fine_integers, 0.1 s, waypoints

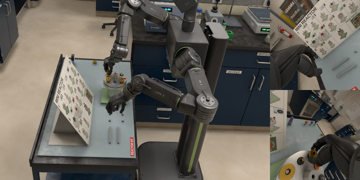R 453 -36 168, 0 0 -100, 48 -87 0, 22, tips 12 21 104, 20 55 105, 5 57 106, -8 36 47, -18 35 43. L 409 371 206, 0 0 -100, -100 0 0, 33, tips 12 -17 104, 20 -62 106, 5 -62 105, -8 -34 55, -18 -33 50. Base. Camera 451 1534 1146, -8 -82 -57, -100 4 8
45253,-3591,16798,30395,7852,-5,2184,1221,2116,10436,2042,5463,10531,532,5656,10570,-810,3594,4720,-1818,3463,4284,40913,37130,20614,-22198,22218,43,3257,1227,-1670,10421,2016,-6173,10568,495,-6202,10537,-846,-3357,5528,-1815,-3262,4982,0,0,0

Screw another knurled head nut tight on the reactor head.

45062,-3382,16798,23616,20615,-75,3062,1264,1670,10394,2023,5855,10531,533,6034,10564,-821,3571,4706,-1740,3335,4394,40816,37184,20648,-22082,22312,36,3226,1241,-1634,10423,2014,-6178,10566,592,-6136,10531,-851,-3361,5525,-1796,-3252,4979,38,2,-5
